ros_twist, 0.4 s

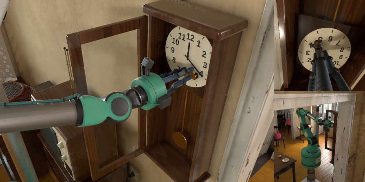R 501 -33 1648, 100 0 -1, -1 58 -81, 21. Camera -81 -500 2089, 51 64 -58, 78 -63 -1

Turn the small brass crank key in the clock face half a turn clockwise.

twist: {linear: {x: -0.001, y: -0.020, z: 0.005}, angular: {x: 0.94, y: 0.01, z: 0.00}}
gripper: {position: 0.000}
